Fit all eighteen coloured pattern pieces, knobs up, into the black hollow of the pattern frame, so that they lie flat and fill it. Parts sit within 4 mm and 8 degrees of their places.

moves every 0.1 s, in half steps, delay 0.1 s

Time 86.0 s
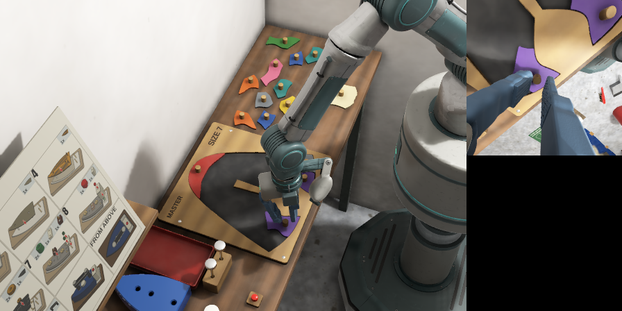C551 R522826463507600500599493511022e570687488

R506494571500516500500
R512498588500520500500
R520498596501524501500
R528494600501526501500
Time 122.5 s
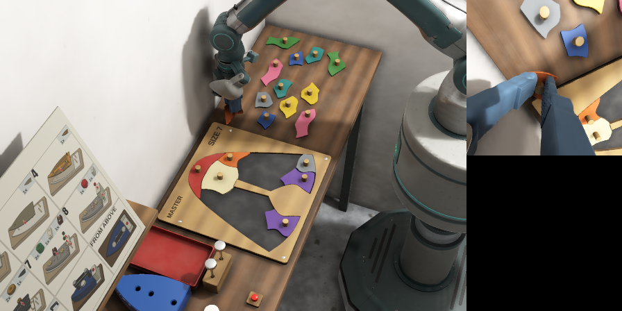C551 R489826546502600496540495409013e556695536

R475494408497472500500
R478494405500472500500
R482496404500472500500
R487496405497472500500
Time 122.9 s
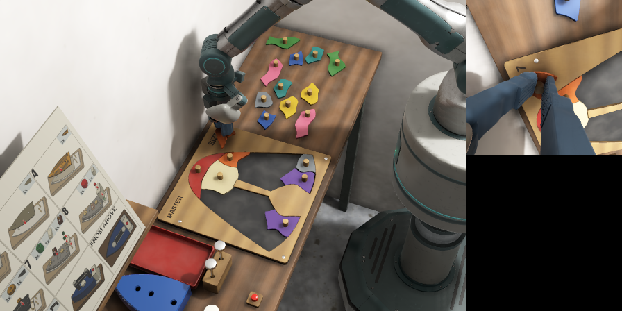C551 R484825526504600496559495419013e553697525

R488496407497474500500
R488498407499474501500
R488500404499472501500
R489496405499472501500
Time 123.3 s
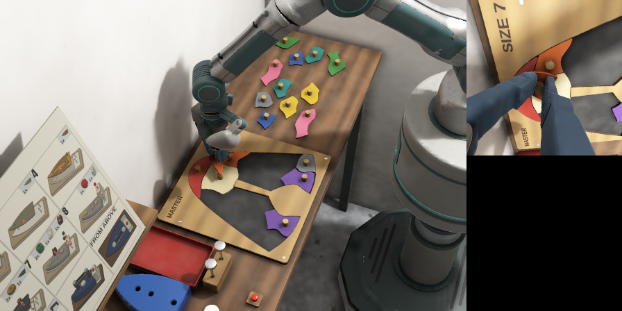C551 R481826505505600497574494433013e551699514

R492494408499474499500
R495494417499476499500
R497496429499480501500
R500500452499486501500
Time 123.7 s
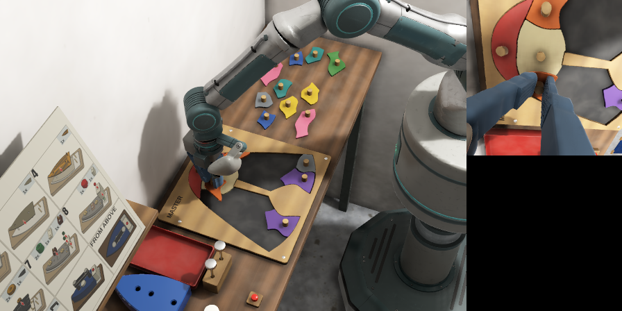C551 R478825485506600498586494449013e550703503

R501504473499490501500
R500510489
R501516499
R503518503
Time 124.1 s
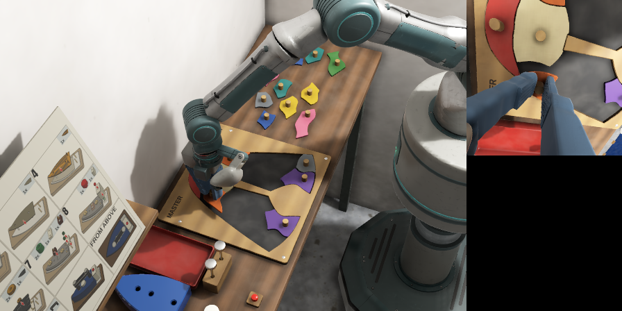C551 R478827480505600498589494455013e549705499

R504514504
R503508503500500500500
hold
R503500500
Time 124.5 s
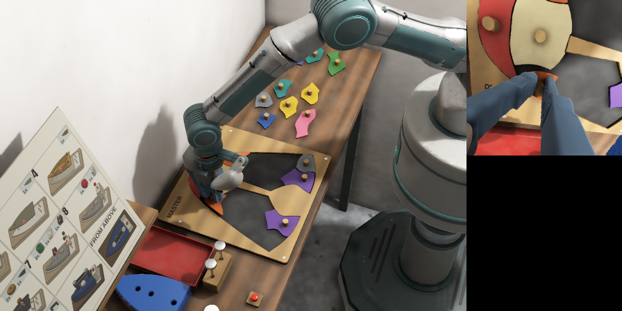C551 R478831480506600498589494454013e548707499

R503498500
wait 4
R503496503
R504496504
hold
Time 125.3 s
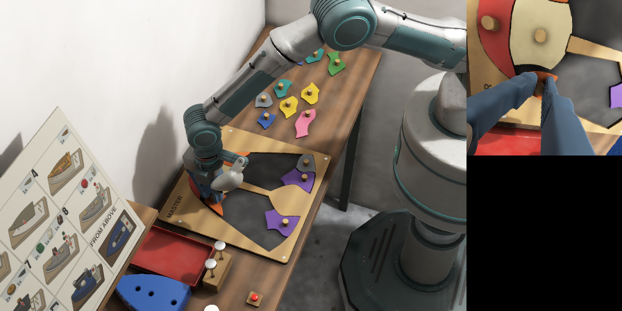C551 R478831480506600498589494454013e548707499

hold
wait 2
R501498501503500500500
R500500500
hold
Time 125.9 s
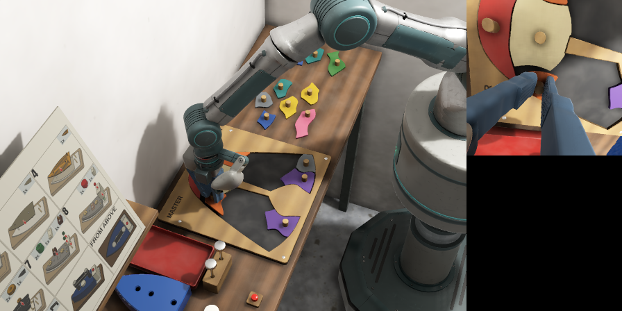C551 R478831480506600498589494454013e548707499

R503500500
R501502501
R501504501
R501504501
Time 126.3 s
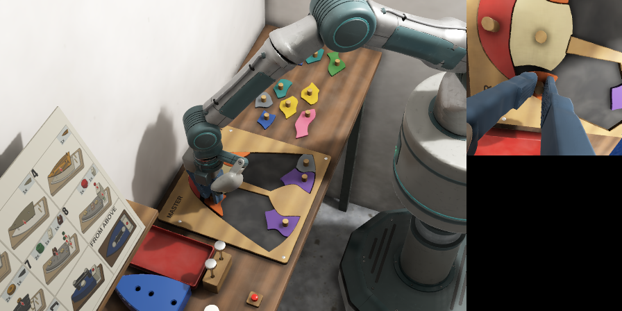C551 R478832480506600499589494454013e548708499

hold
R499498504
R496498507
R497498509500502500500
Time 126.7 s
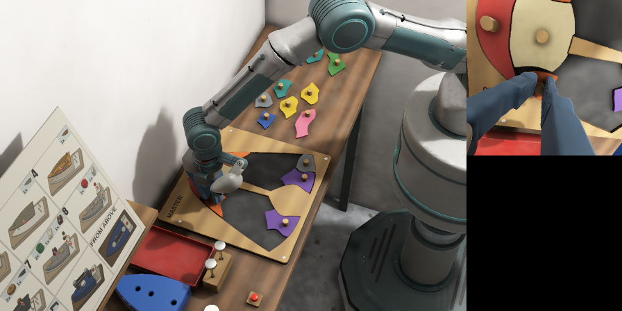C551 R478833480506600499589494454013e547709499

R496496507
R497496506501502501500
R499496504
R500498503
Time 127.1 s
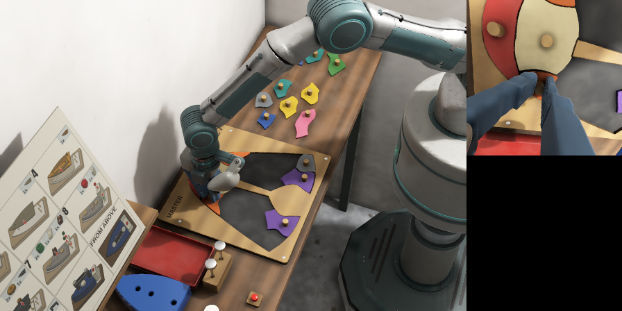C551 R476833482506600499588495453013e546710499

R499498504
R500496506499502501500
hold
R501496501
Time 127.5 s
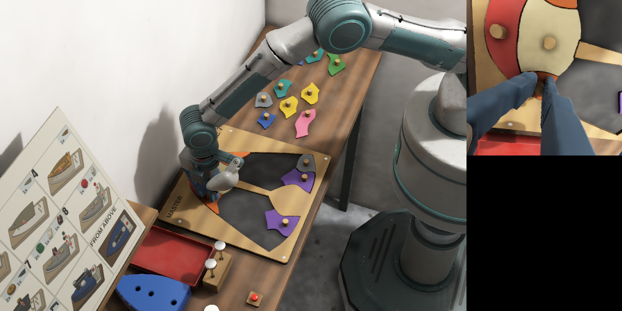C551 R476833483505600499588495453013e546710500

R501496501
R501496501
R501496501
hold
hold
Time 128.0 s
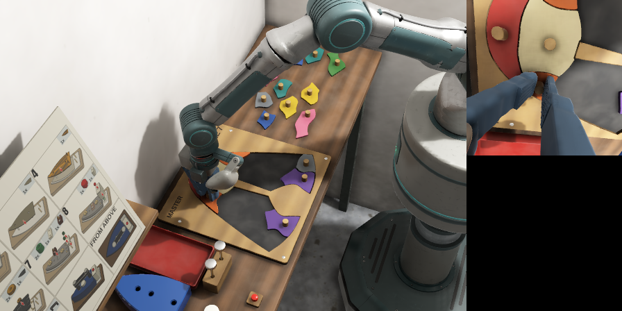C551 R475833483505600499588495452013e546710500

R500500500
R500502500500500500514
R500500500500500500505
hold
hold
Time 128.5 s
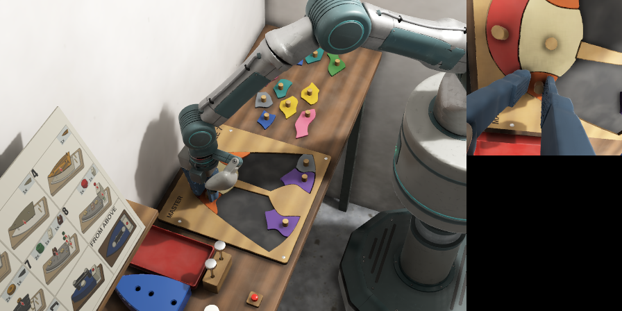C551 R475833483505600499588495452027e546710500

hold
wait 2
R503496500
R503494500
R503486500
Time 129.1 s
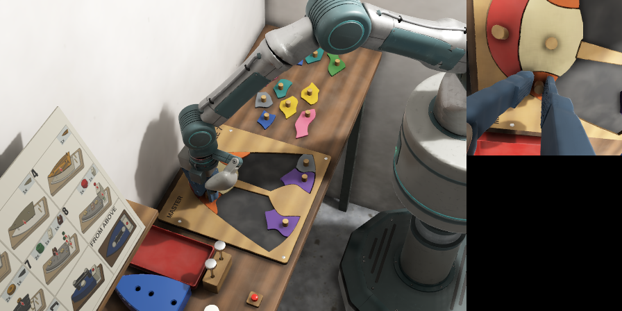C551 R475833483505600499588495452018e546710500

R504478501
R503470500
R501468499
R503478500
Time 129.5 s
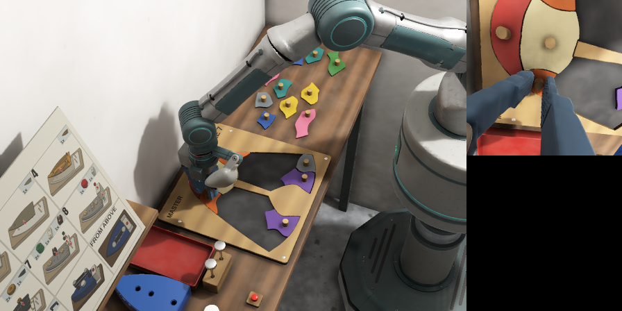C551 R475829483505600499588495452018e547708500

hold
hold
R503498500
hold
hold
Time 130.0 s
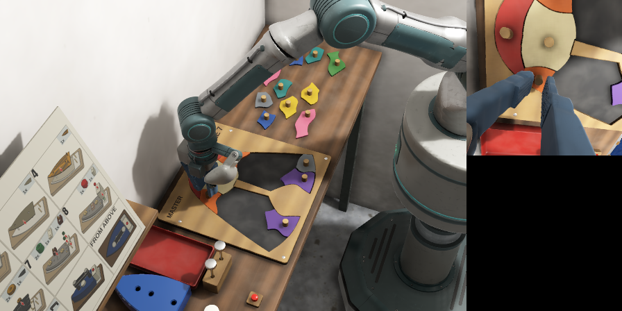C551 R475827482505600499588495452018e548707500

R504490513500502500504
R507486527
R513488547500502500500
R519496564500504500500
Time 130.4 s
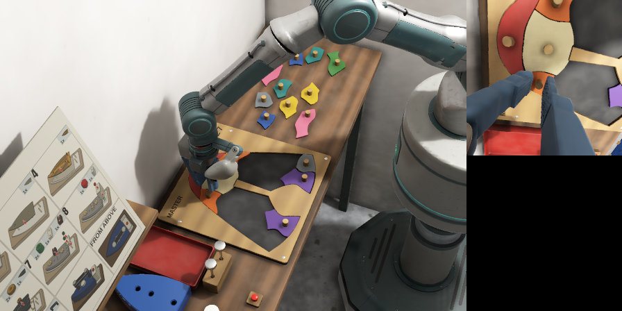C551 R476825486505600499587495451022e549705502

R525498580500506500500
R527496592500508500500
R533498595500508500500
R535498593500506500500
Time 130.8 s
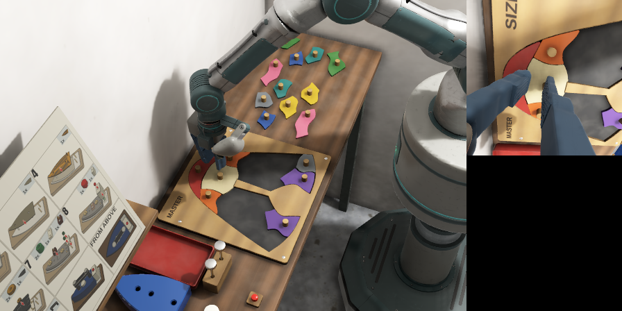C551 R481825504505600498585495447022e551701510

R535500593500506500500
R533498595500508500500
R535496593501508499500
R536492589503508500500
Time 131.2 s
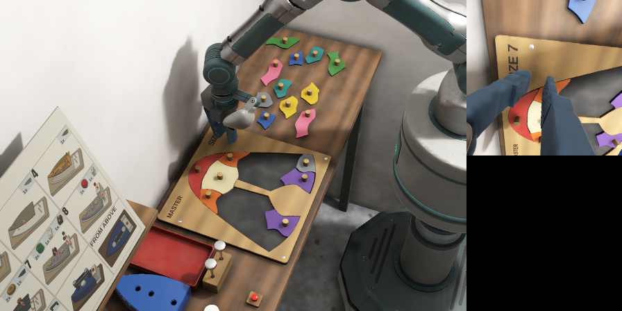C551 R488826525505600497582494443022e554696522

R542496589500506500500
R546498590500506500500
R547498592501508499500
R547498589501508499500
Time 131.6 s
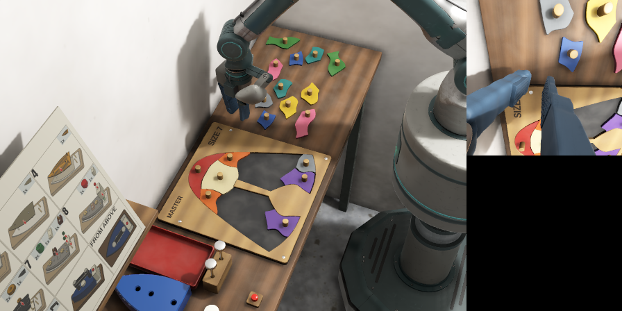C551 R497826544505600497579494439022e558692532

R547498586501506501500
R549498585501506501500
R550498580501508499500
R549498576501508499500
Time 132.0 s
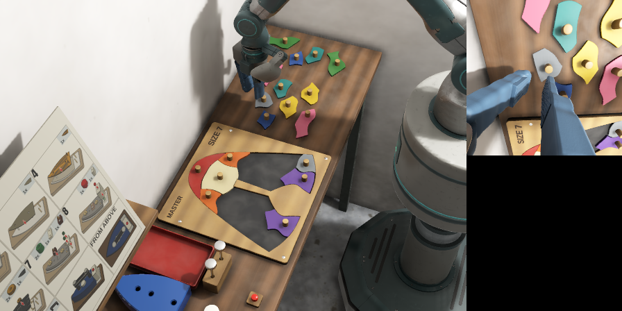C551 R507826563504600497575495434022e563690543

R550496575501506499500
R553494577500506500500
R556494577500508500500
R556496575501508499500
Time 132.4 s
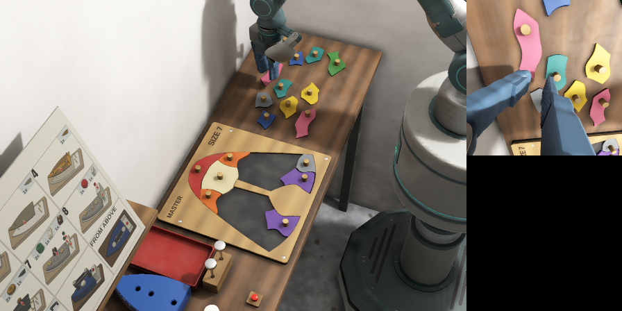C551 R518825580504600496572494430022e569688552

R556498572503506500500
R554500570503506500500
R551498562501506499500
R546496551501506499500
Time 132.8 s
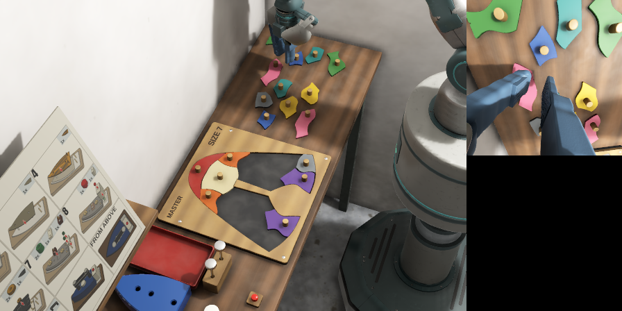C551 R530825596503600496568495427022e576687561

R533500535
R521506521500502500500
R511512508
R504516501
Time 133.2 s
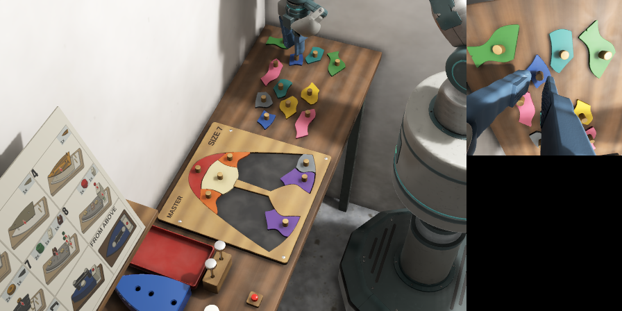C551 R536826603503600495566494425022e579688566

R500516497
R499510496
R500504497
R503502497
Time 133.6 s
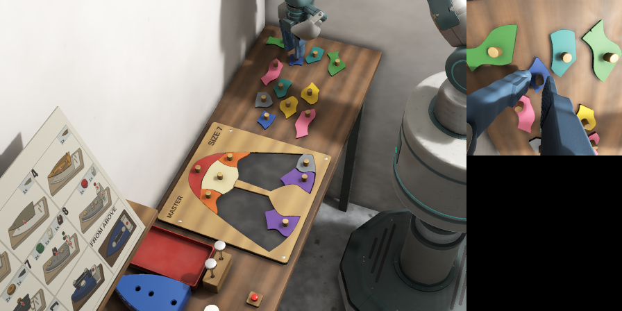C551 R536830603503600496566494425022e578690567

hold
hold
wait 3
R499498496
hold
